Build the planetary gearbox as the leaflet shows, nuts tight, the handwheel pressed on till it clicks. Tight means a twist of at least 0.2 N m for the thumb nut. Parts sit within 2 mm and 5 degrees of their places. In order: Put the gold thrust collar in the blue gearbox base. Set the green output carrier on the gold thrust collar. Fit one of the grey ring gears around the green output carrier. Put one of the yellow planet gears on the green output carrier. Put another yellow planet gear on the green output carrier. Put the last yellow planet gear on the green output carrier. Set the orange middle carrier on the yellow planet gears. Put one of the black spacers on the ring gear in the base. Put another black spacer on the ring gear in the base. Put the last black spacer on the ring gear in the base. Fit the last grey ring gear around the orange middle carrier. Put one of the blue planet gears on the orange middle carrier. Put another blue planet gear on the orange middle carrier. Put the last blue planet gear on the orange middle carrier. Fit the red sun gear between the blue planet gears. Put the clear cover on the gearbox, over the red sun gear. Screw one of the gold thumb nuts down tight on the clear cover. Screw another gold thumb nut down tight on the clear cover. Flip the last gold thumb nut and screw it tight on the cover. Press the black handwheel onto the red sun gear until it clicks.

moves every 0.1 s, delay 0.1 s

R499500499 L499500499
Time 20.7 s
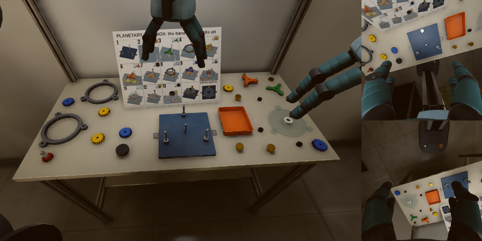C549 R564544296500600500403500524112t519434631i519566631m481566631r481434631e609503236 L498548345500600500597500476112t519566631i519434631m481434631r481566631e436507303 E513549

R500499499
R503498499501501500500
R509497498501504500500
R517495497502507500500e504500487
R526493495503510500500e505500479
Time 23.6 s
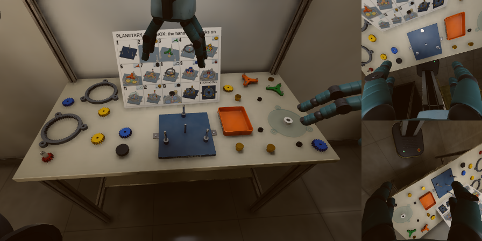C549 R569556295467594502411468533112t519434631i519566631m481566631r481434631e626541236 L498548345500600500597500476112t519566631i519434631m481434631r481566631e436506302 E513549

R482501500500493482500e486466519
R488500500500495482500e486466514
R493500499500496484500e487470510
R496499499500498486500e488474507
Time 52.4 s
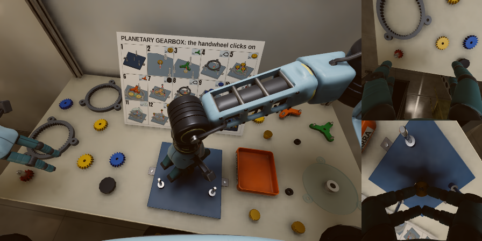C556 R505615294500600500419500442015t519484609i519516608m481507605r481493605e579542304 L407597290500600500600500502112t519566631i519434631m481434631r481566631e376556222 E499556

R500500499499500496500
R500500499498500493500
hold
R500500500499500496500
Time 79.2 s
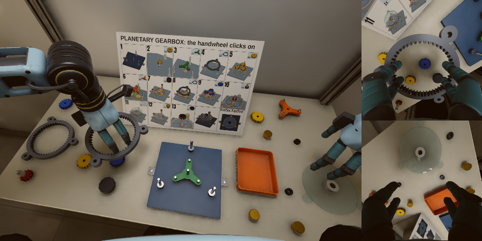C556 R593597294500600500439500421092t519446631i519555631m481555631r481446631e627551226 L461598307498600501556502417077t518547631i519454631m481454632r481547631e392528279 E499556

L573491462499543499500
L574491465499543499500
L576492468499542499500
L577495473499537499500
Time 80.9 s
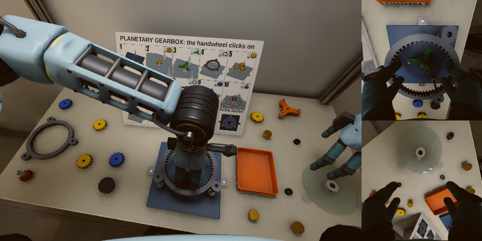C556 R593597294500600500439500421092t519446631i519555631m481555631r481446631e627551226 L506605290499600501484500401077t518547631i519454631m481454632r481548631e435527301 E499556

L497501499
L497503498500500499500
L498505498
L499506499
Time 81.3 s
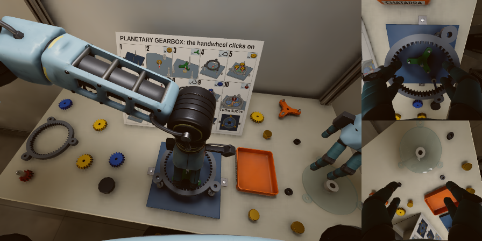C556 R593597294500600500439500421092t519446631i519555631m481555631r481446631e627551226 L506606290500600500484500401077t518547631i519454631m481454632r481548631e434527301 E499556

L499506499
L499507499
L499507498
L499507499
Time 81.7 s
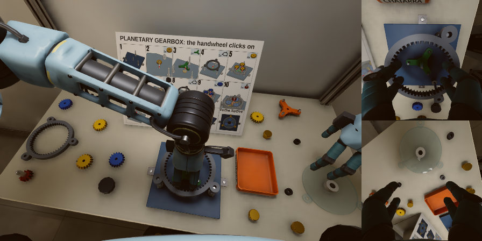C556 R593597294500600500439500421092t519446631i519555631m481555631r481446631e627551226 L506608290500600500484500401077t518547631i519454631m481454632r481548631e434528301 E499556

L499506499
L499506499
L499506499
L499507499
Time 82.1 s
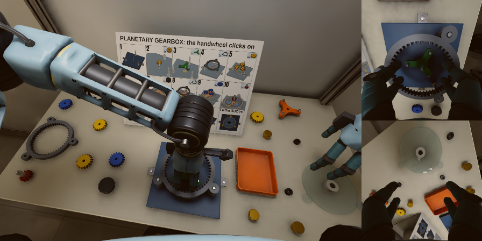C556 R593597294500600500439500421092t519446631i519555631m481555631r481446631e627551226 L506611290500600500484500401077t518547631i519454631m481454632r481548631e435530302 E499556

L499507499
L499507499
L499506499
L499506499
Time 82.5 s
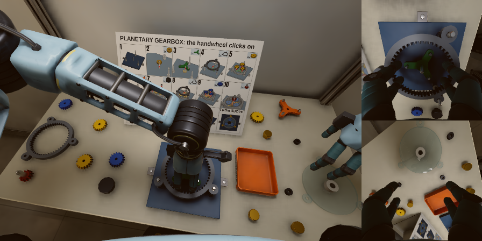C556 R593597294500600500439500421092t519446631i519555631m481555631r481446631e627551226 L506613290500600500484500401077t518547631i519454631m481454632r481548631e435531302 E499556

L499506499
L499506499
L499507499
L499507499
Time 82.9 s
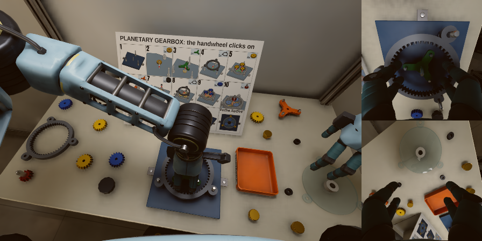C556 R593597294500600500439500421092t519446631i519555631m481555631r481446631e627551226 L506616290500600500484500401077t518547631i519454631m481454632r481548631e436532302 E499556

L499507499
L499506499
L499506499
L499506499
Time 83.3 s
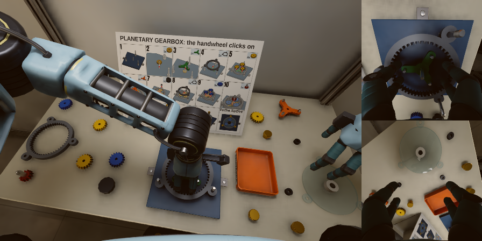C556 R593597294500600500439500421092t519446631i519555631m481555631r481446631e627551226 L506618290501600500484500401077t518547631i519454631m481454632r481548631e436533303 E499556

hold
hold
hold
Lt500496500i500503500m500502499r500496500
hold
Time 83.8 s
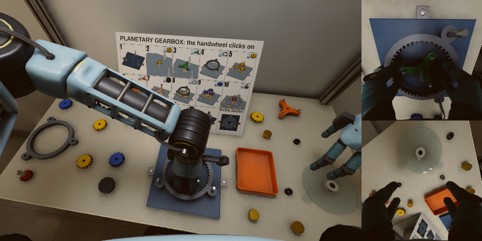C556 R593597294500600500439500421092t519446631i519555631m481555631r481446631e627552226 L506619290500600501484501401077t518547631i519454631m481454632r481548631e437534303 E499556

L499500499
L499497499t500494500i500509500m500508500r500492500
L499492499t500482499i500527497m500526497r500473497
L497484499t500499500i500501500m500501500r500499500
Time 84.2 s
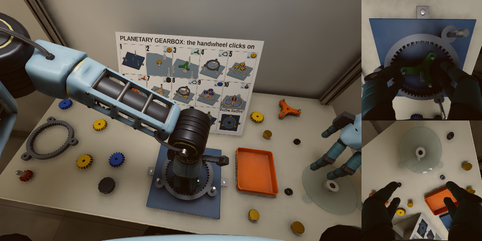C556 R593597294500600500439500421092t519446631i519555631m481555631r481446631e627551226 L506619290500600500484500401067t518542631i519459631m481458631r481542631e436534303 E499556

L489471500501496501500t500504500i500494500m500495500r500505500
L478461501501490503500
L461459503500481506500e467472487
L446464504499474509500
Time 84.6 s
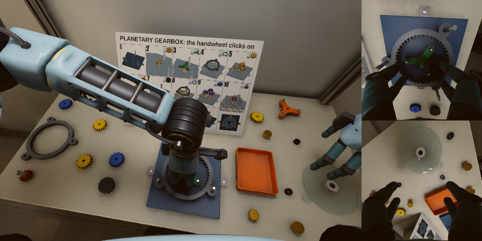C556 R593597294500600500439500421092t519446631i519555631m481555631r481446631e627552226 L500608291498600501493501400068t518543631i519458631m481458631r481542631e430527301 E499556

L434473506498469510500
L428480506498467511500
L426487507497466511500
L425492507496465512500e447498470
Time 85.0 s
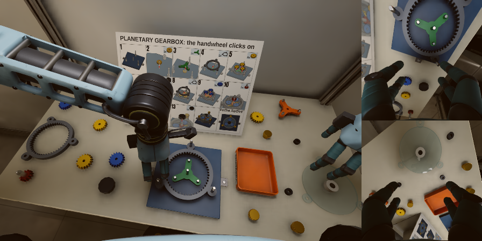C556 R593597294500600500439500421092t519446631i519555631m481555631r481446631e627552226 L479601293488599497527500404069t518543631i519457631m481457631r481543631e412522293 E499556

L424497507494465511500e449502466
L423500507493465511500
L423503507493466510500
L423505507492466509500
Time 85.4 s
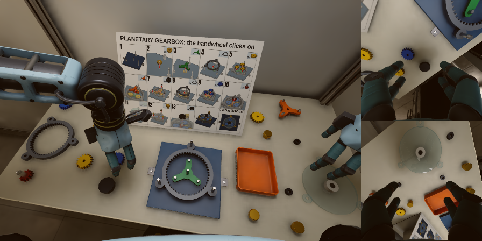C556 R593597294500600500439500421092t519446631i519555631m481555631r481446631e627552226 L457600296482597486558499419069t518543631i519457631m481457631r481543631e399523285 E499556

L424508507492467509500
L427510507492469508500
L436513505494478506500
L448515504496487504500
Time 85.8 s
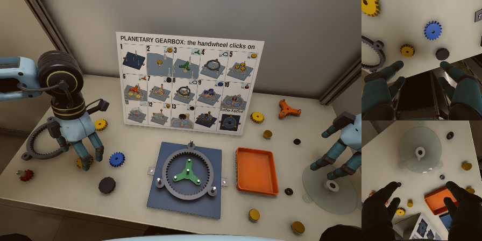C556 R593597294500600500439500421092t519446631i519555631m481555631r481446631e627552226 L434602298482594471583498444069t518543631i519457631m481457631r481543631e386530271 E499556

L467516501
L482515500
L493511499
L498506499
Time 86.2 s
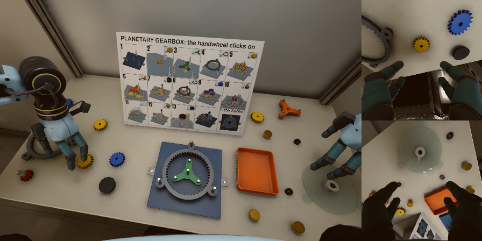C556 R593596294500600500439500421092t519446631i519555631m481555631r481446631e628552226 L423607299483593467587499451069t518543631i519457631m481457631r481543631e381534265 E499556

hold
hold
hold
L500505500t500495500i500505500m500505500r500495500e500505502
L500512500e500509503
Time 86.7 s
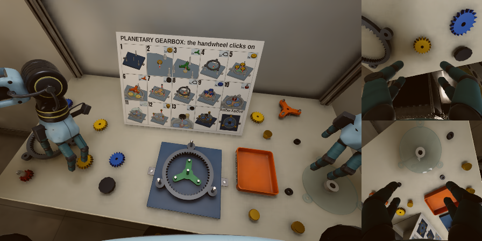C556 R593597294500600500439500421092t519446631i519555631m481555631r481446631e627552226 L423608299482593467587499451069t518543631i519457631m481457631r481543631e381535265 E499556

L500523500t500495500e501512506
L500532500501500501500t500499500i500500499m500500499r500500499e503514509
L500536499t500496500i500506500m500506500r500494500e503515509
L500534499t500498500i500503500m500502500r500497500e503517508
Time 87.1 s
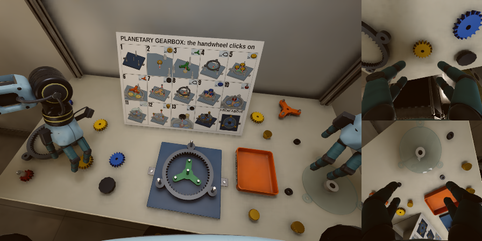C556 R593597294500600500439500421092t519446631i519555631m481555631r481446631e627552226 L423614299482593467587500451060t518538631i519461631m481461631r481539631e381538267 E499556

L500526499t500495500i500508500m500508500r500492500e501514504
L500518499t501500500i500501500m500501500r500499500
L500510499t500501500i500499500m500499500r500501500
L500505499
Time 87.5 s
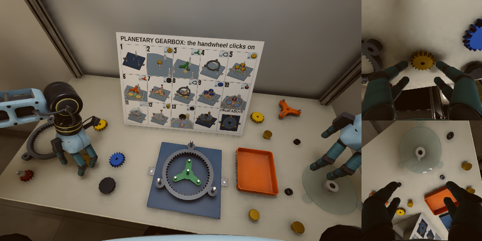C556 R593597294500600500439500421092t519446631i519555631m481555631r481446631e627552226 L423624299481593467587501451052t519535631i519466631m481466631r481534631e382543269 E499556

L500502499m500498500
Lt500501500
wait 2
L500502498
L500503497t500502500
L500503497499500500500
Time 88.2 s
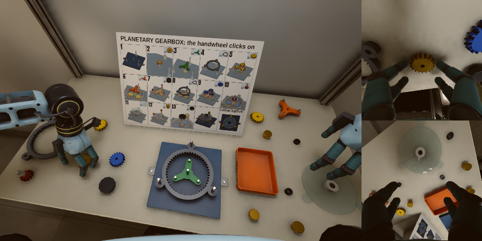C556 R593597294500600500439500421092t519446631i519555631m481555631r481446631e627552226 L423625299481593468587501451054t518535631i519464631m481464631r481536631e382543269 E499556

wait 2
Lt501503501
hold
Lt501504501
Lt500489501i500512500m500512500r500488500
L499503498500500500500t500488500
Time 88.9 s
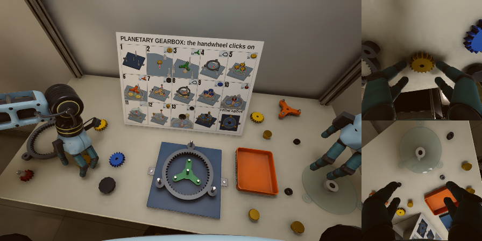C556 R593597294500600500439500421092t519446631i519555631m481555631r481446631e627552226 L423625299482593468587500451055t519535631i519463631m481464631r481536631e382543269 E499556

Li500512500m500512500r500488500
Lt500490500i500508500m500511500r500489500
Lt500495498i500508498m500505498r500495498
Lt500490497i500516496m500511496r500489496
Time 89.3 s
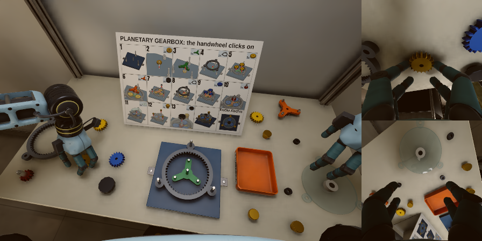C555 R593597294500600500439500421092t519446631i519555631m481555631r481446631e627552227 L423625299482593468587500451044t518529632i519469631m481476631r481524631e381543269 E499556

Lt500486496i500522494m500514494r500486494
hold
L499499498t500484496i500523494m500510496r500490496
L499492498m500504498r500495498
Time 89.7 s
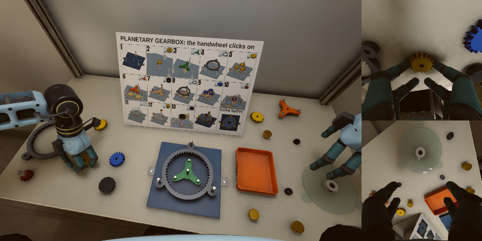C556 R593597294500600500439500421092t519446631i519555631m481555631r481446631e627551227 L423625299482593468587500451042t518529631i519471631m481489627r481511627e382543269 E499556

L506482497499502500500
L520470495499505500500t500488497i500520495m500498501r500502501
L537464492500510500500t500492499i500514498m500492504r500508504
L553464489500515500500t500491499i500516497m500494503r500506503
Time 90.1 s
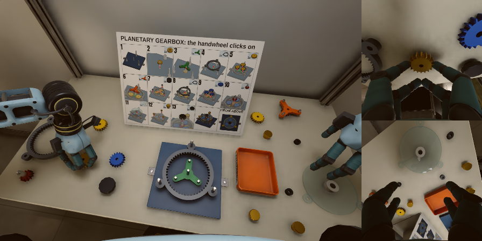C556 R593597294500600500439500421092t519446631i519555631m481555631r481446631e628551226 L425621298481593468586500449041t518528631i519470631m481492625r481507625e382542269 E499556

L563467487500519500500t500489498i500519496m500498501r500502501e532481541
L568470486499521500500t500487497i500521495m500503499r500497499e543480548
L571472486499522500500t501486496i500523493m500506497r500494497e552480550
L572472486499522500500t501485496e559482548
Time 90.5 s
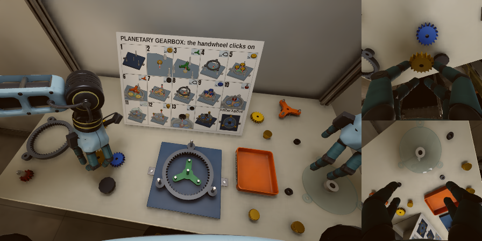C556 R593597294500600500439500421092t519446631i519555631m481555631r481446631e627551226 L443609295475593473575501434041t518528631i519470631m481488628r481511628e390537280 E499556

L574477485500521499500e565485544
L576483485500521499500
L576492484499521499500
L576499484499521499500
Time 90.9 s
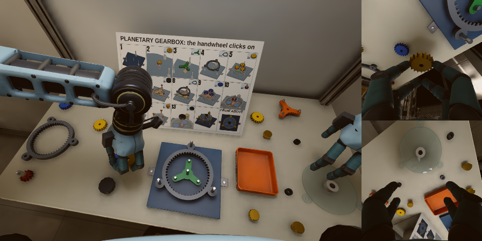C556 R593597294500600500439500421092t519446631i519555631m481555631r481446631e627551226 L467602291468593480557501418041t519528631i519470631m481492625r481507625e410531295 E499556

L568510484499518499500
L554521486500512498500
L536529489500507498500
L517530493
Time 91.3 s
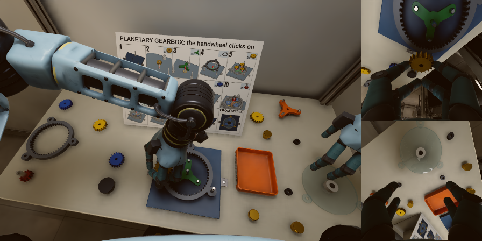C556 R593597294500600500439500421092t519446631i519555631m481555631r481446631e627551226 L490605286464592486538500407041t519528631i519470631m481492625r481507625e438535303 E499556

L505524496
L500515498
L499507499
L499503499t499490498i500517496m500495502r500505502
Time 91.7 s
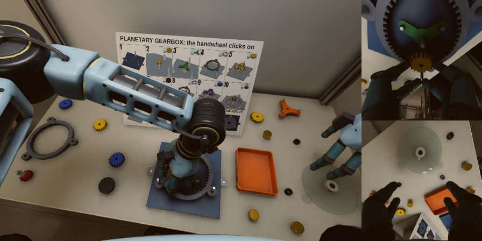C556 R593597294500600500439500421092t519446631i519555631m481555631r481446631e627551226 L493612285465593486536500407041t519528631i519470631m481492625r481507625e441538304 E499556

L499502499t499494499i500512498m500491504r500510504
L499501499
Lt500493499
Li500513497r500502501
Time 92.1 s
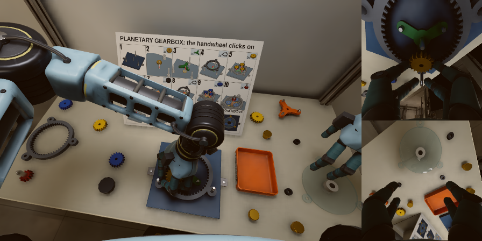C556 R593597294500600500439500421092t519446631i519555631m481555631r481446631e627552226 L493613285465593486536500407042t518528631i519470631m481486628r481514628e440538304 E499556

hold
hold
hold
L500501499501500500500
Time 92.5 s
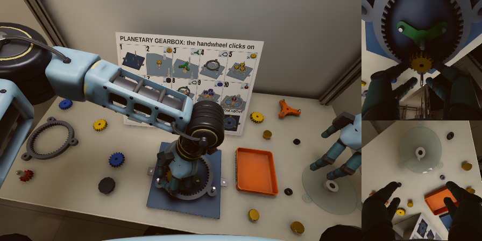C556 R593597294500600500439500421092t519446631i519555631m481555631r481446631e627551226 L493613285465593486536500407042t518529631i519470631m481484629r481516629e440538304 E499556

L500503499
L500505499
L500506498
L499507498
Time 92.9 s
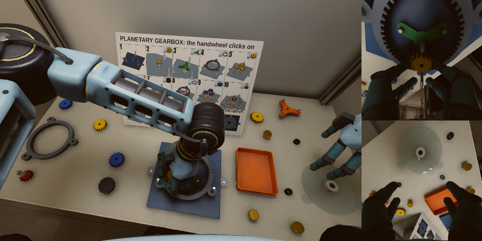C556 R593597294500600500439500421092t519446631i519555631m481555631r481446631e627551226 L494614285465593487536501407042t518529631i519470631m481484629r481516629e441539304 E499556

L499507499e503501500
L499507499e503500500
L499506499
hold
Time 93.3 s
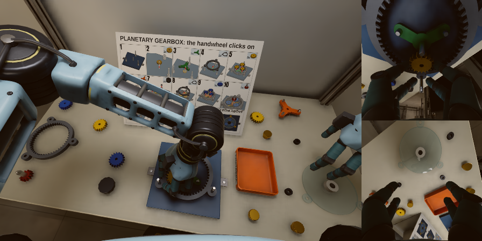C556 R593597294500600500439500421092t519446631i519555631m481555631r481446631e627551226 L494616285465593487536500407042t518529631i519470631m481484629r481516629e442539304 E499556

hold
hold
hold
R496500505501499501500t500511500i500487500m500489500r500511500 L500500500t500496500i500506499
R492500513502496503500 Lt500501500i500501500
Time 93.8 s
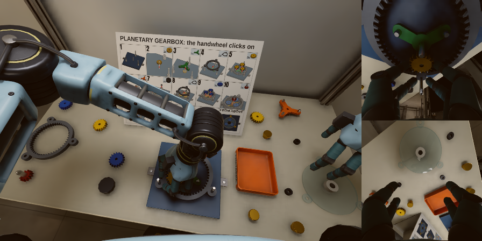C556 R593597294500600500439500421092t519446631i519554631m481555631r481446631e627551226 L494617285465593487536500407042t518529631i519470631m481484629r481516629e442539304 E499556

R485502528504492506500t500511500i500487500m500489500r500511500 L502499501t500502500i500498500m500498500r500502500
R479503542506488508500t500510500i500489500m500489500r500511500 L504499501t500504500i500496500m500495500r500505500
R473504555507485511500t500504500i500495500m500490500r500504500 L506499502t500509500i500490500m500484501r500517501
R469505562508483513500t500504500i500495500m500495500r500504500 L506498502t500510499i500490499m500483501r500517501
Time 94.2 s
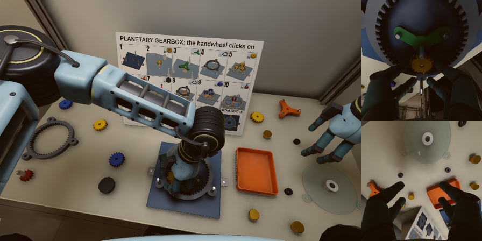C556 R588598304493600503446499416063t519460632i519540631m481542631r481459631e628549233 L495617286465593487536501407048t518532632i519468631m481481629r481519629e442540304 E499556

R467506566508481514500t500500499i500499500m500500499r500500499 L504492501t500504499i500495499m500486501r500514501
R467507567508481514500t500504499i500494499m500496499r500506499 L499484500t500499500i500501500m500492501r500508501
R467508566508481515500t500502500i500499500m500498500r500504500e484486559 L487471499501500499500m500496501
R468510564507482515500t500504500i500494500m500493500r500506500 L472462500501500497500t500498500
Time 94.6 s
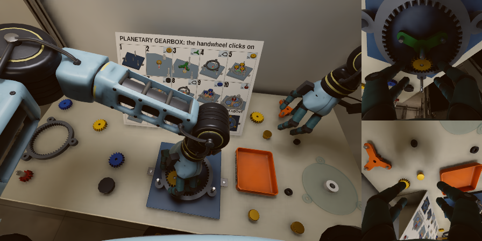C556 R578600325477597506465498406057t519463631i519536631m481537631r481462631e627544251 L496614286465593487536501407060t518538631i519462631m481466631r481534631e443539303 E499556

R472512556506486512500t500500501i500501500m500499500r500501500 L453460500502500495500
R477514545504491508500i500501500 L438463501503500493500i500501500m500499500r500501500
R484515528t500499500m500502500 L428470501503500491500
R491514514 L424475501503500491500
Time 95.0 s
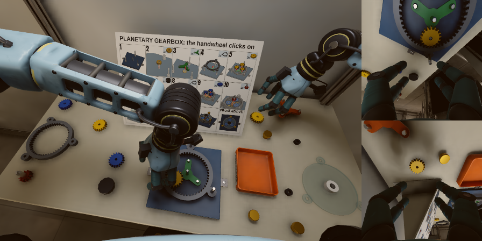C556 R569604342464593506480498402055t519464632i519535631m481535631r481465631e621541268 L481602287471595490536501407056t518536631i519464631m481464631r481535631e427532301 E499556

R497510504 L423480503503500491500
L423484506503500492500e412507429
L422487511503500492500e420516417
L420489516504500491500e434523408
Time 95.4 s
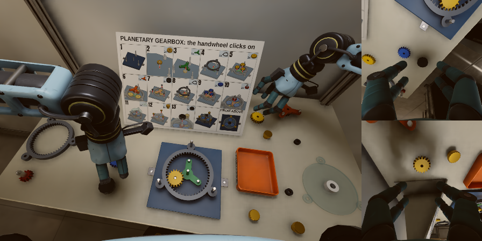C556 R569608345463593507481499402056t519464631i519536631m481536631r481464631e619542272 L458595289483598494536500407056t518536631i519464631m481464631r481536631e396531284 E499556

L417491513504500491500
L415494505504500491500
L418496493504500492500
L423499484503500493500
